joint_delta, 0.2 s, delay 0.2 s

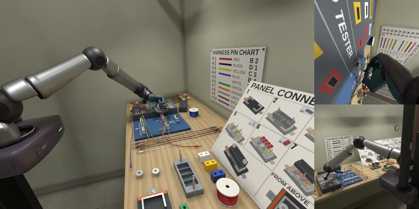R joints -37 73 15 56 -81 81 60, 613 262 58, 0 -82 -57, 100 0 0, 0, tips 18 39 106, 19 55 106, 6 45 63, -10 43 56, -22 42 51. Torso joints 663. Base. Camera 482 -495 405, 13 93 -35, 98 -18 -12

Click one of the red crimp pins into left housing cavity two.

R492511499488502503501501t501509496i502490494m500500500r500500499l500500499 B500500500
